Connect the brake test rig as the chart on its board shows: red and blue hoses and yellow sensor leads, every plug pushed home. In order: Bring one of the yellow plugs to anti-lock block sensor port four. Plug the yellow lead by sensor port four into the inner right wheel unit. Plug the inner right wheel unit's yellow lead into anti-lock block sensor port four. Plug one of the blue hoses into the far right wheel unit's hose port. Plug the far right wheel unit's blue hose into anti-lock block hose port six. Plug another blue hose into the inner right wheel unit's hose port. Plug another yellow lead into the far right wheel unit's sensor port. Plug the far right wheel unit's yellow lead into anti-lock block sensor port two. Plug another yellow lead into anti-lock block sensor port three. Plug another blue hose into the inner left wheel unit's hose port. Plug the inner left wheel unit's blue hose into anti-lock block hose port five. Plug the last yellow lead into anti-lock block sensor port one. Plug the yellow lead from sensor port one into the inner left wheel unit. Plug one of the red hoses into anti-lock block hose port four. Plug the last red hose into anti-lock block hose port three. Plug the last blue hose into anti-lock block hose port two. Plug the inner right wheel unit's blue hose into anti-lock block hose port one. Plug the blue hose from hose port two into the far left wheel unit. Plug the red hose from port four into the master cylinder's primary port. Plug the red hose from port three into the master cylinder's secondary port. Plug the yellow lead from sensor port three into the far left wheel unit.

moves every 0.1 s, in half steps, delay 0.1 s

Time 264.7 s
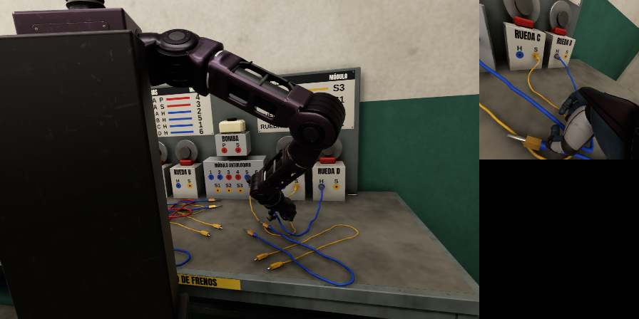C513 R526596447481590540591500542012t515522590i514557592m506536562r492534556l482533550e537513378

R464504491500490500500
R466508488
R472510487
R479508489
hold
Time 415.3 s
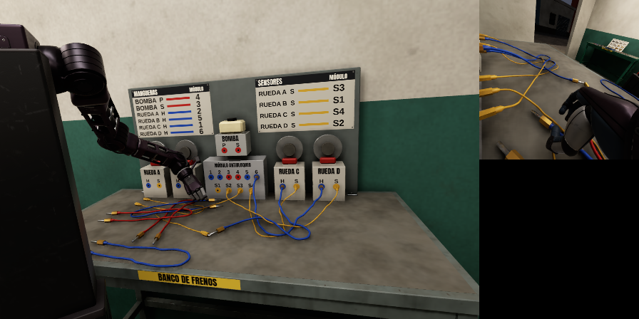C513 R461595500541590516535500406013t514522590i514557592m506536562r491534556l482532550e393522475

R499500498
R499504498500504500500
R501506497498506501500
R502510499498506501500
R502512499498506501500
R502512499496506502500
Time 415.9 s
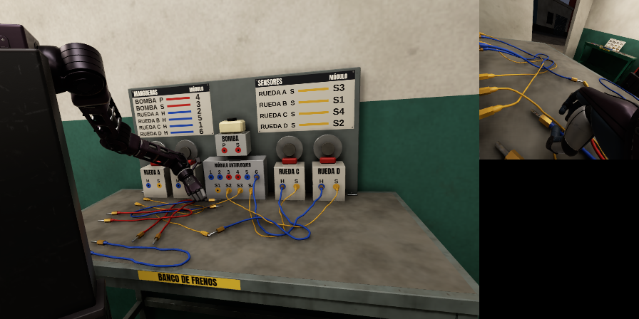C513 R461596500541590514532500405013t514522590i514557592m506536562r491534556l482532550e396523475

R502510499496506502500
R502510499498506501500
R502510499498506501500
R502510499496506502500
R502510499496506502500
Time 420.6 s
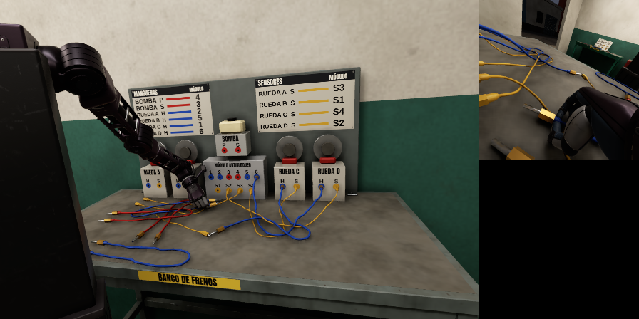C513 R462605501541591506523496403001t515527590i516544593m506537553r492534548l482534544e415527474

hold
R499500498
hold
R498498496
R498498496
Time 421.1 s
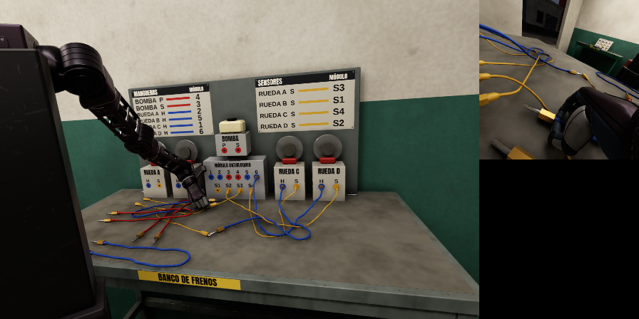C513 R463605501541591507523497403001t515527590i516544593m506538553r492534548l482534544e416527474

hold
hold
Rr500501499
Rt500510496i502490492m500500501r500501501
Rt499503499i500501497m500500505r500500503l500500503
Rt499497501i499510499m500499509r500499507l500499506
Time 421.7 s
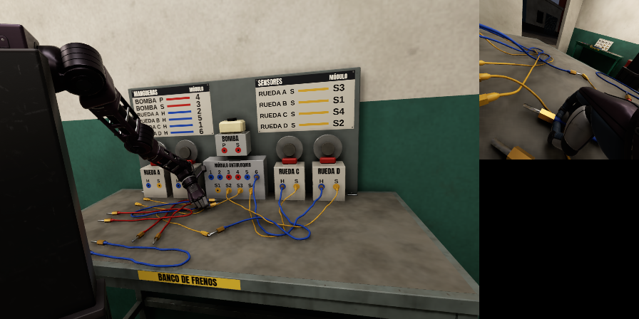C513 R463605501541591507523496403001t515527590i516544593m506538553r492535548l482534544e415527474

Rt499496501i498511499
Ri499510499m500499504
Ri499505500m499500502r500500502
Ri500501500
hold
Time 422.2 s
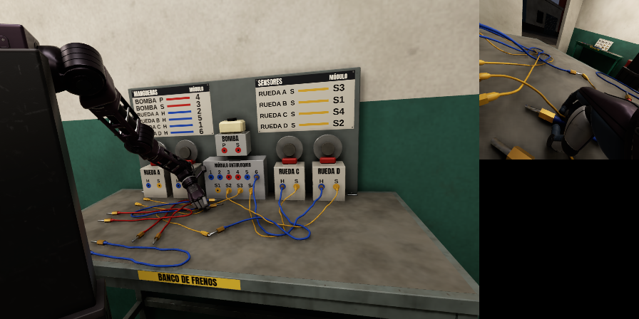C513 R463605501541591507523496403010t514523590i514556591m506536562r492534555l482533549e415527474

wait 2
R498496496
R498492496
R498492496
R498492496
hold
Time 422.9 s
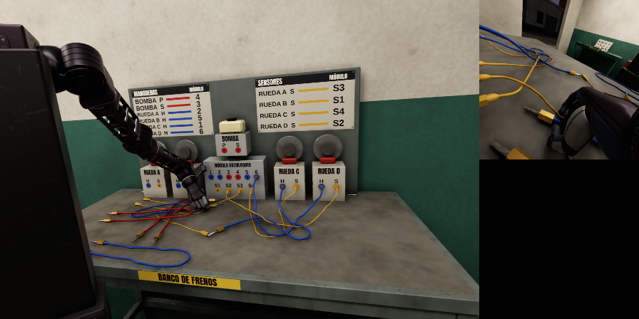C513 R463604501541591506523496403010t514523591i515556591m505536562r492534555l482533550e414527474

hold
hold
R500496500502498499500t500501500i500499500
R501496502504496498500t501506498i501495498m500500499r500500499l500500499
R499496503506496498500t500502499i500498499m501500500r500499500l500500501
R501498502506496498500t501506498i501494498m500500498r500500498l500500499
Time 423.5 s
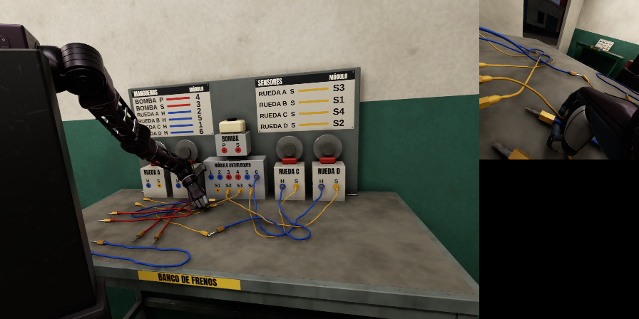C513 R463604501541591507525497403009t514524590i515555591m505536562r492534555l482533549e412526474

R501498502506496498500t500500501i500499501m500500501r500500501l500500501
R501498502506494498500t500502500i500497500m500500499r500501500l501500500
Rt500506497i501493497m500500498r500501498l501500498
Rt501511495i502489495r500500497
Rt500498501i500502501m500500502r500499501l500500501
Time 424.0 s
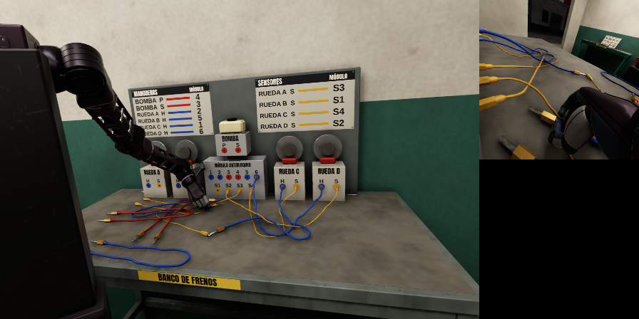C513 R463603502542590513528500404002t515528589i515551590m505536561r492534555l482533549e408527474

Rt500496502i499505503m500500502r500500502l500500502
Rt499492503i498509504r500500502
Rt499496501i498507504m500501501r500500501
Rt500499500i499505503
Rt500501500i500500501
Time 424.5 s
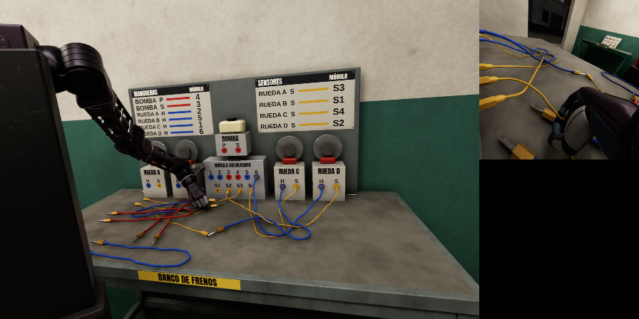C513 R463603502542590513528500404007t514525591i515554592m505536562r492534555l482533550e408527474

R498498496t500499500i500500499
R498496494i500499498
R500496494
R500492496
R504488498
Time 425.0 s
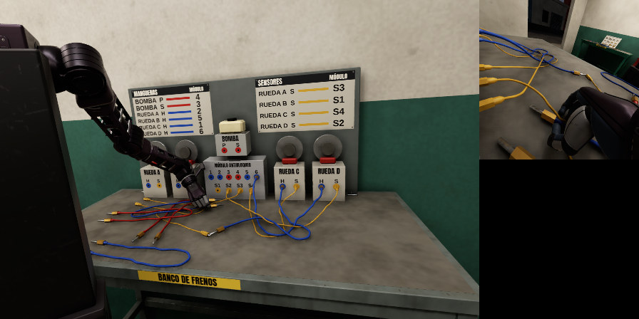C513 R463603501542590513528500404009t514525591i514555592m505537562r492534555l482533550e406527474

R504486500
R505486502
R505490502
R505494502
R503496501
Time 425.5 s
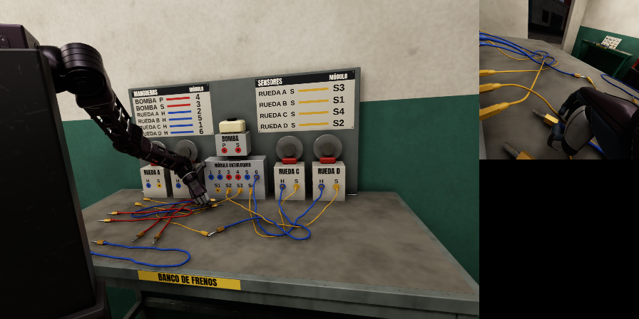C513 R465600502542590513528500404009t514525591i515555592m505537562r492534555l482533550e406526475

hold
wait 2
Rt500498500i500501500
R502500499
R506500500499496498500t500499500
R508500499499492498500
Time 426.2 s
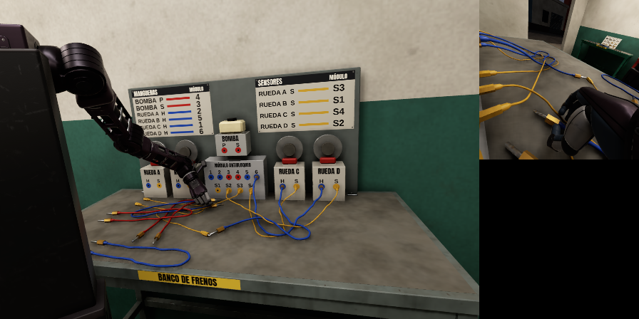C513 R465600503542590513528500404010t514523590i515555592m505537562r492534555l482533550e406526475

R497498499500502500500
R493498499501504502500
hold
R498498496
hold
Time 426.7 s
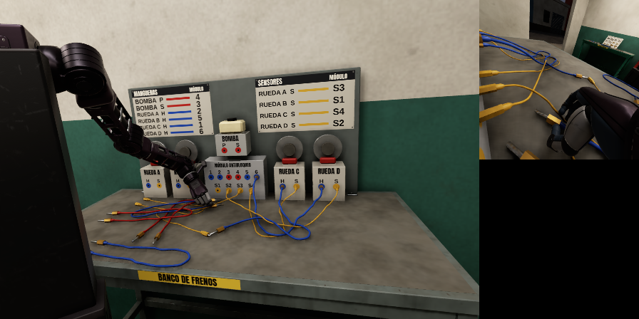C513 R466601503542590514529501404010t514523590i515556592m505537562r492534555l482533550e406526475

hold
hold
R499498498499496498500
R499496498499494498500
R500496496500490500500
R500498496500488500500
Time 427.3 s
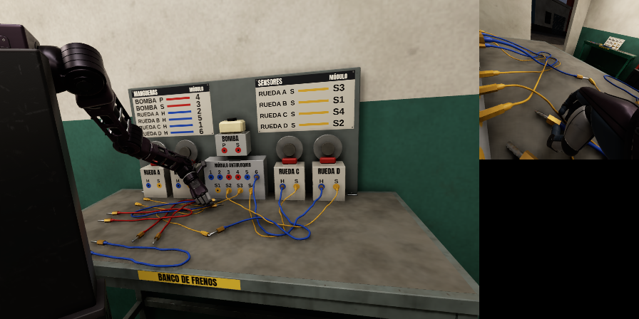C513 R466600503543589514531500405010t514523590i515556592m505537562r492534555l482533550e405526475

R500500496500486500500
R503500497499486498500
R505500496500488500500
R507500497500488500500
R508502499500488500500
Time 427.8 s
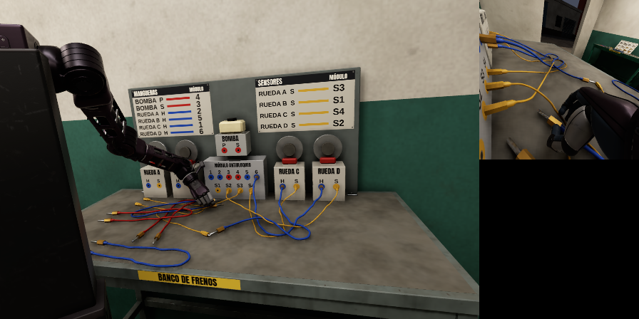C513 R467600502541589519542500409010t514523590i515556592m505537562r492534555l482533550e401527473

R509502501500488500500
R510504503500490500500
R509506501500492500500
R506508500
R502508499500498500500
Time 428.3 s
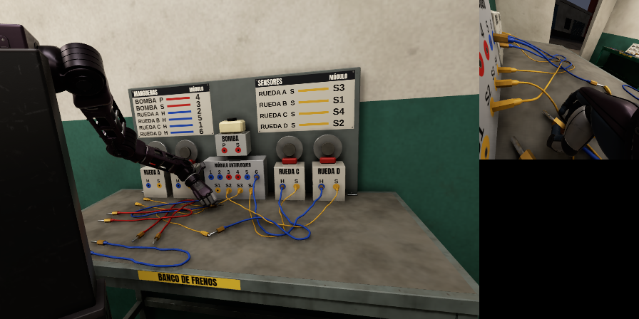C513 R469602503539590522550500413010t514523590i515556592m505537562r492534555l482533550e401528472

R500508500
R499508498
hold
hold
hold
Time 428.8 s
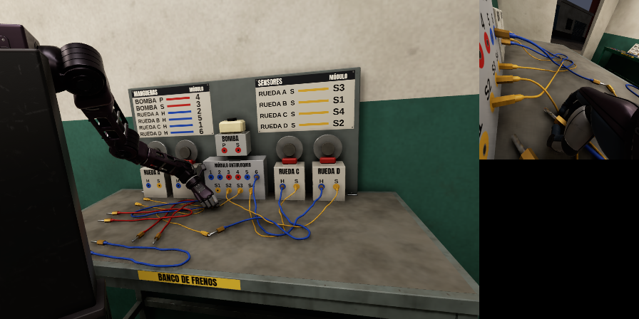C513 R470604503538590522551500414010t514523590i515556591m505537562r492534555l482533550e403529471

R497500499
hold
R497500497500502500500
R492500497500504500500
R490502496500506500500
R490500496500508500500
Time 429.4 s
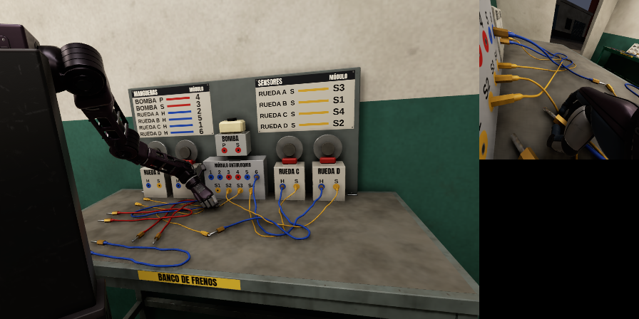C513 R469604503539590522550500413010t514523590i515556591m505537562r492534555l482533550e404529471

R490500496497510499500
R490500497497510499500i499500500m500499500
R490500497497510499500
R490498497497510499500
R490498497497510499500
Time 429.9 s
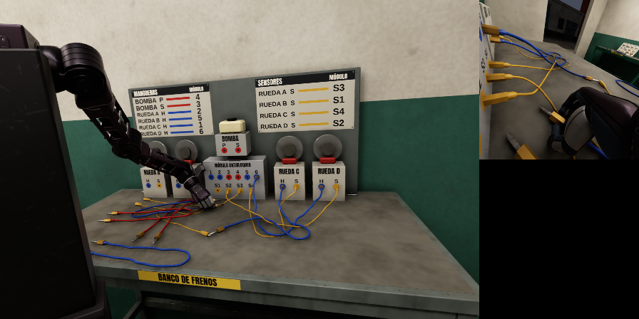C513 R467604502541590517543498410010t514523590i514556591m505536562r492534555l482533550e406529472

R490500497497510499500
R490500497497512499500
R490500497498510501500
R489498500500510500500
R491498499
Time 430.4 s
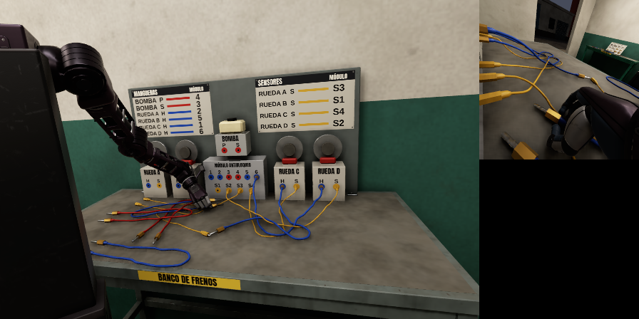C513 R465605502543590512534496406010t514523591i514556592m505536562r492534555l482533550e410528473

R499498498500500500500i500500501
R501498497498500501500i500499500
Ri500499500
Ri500500499
hold
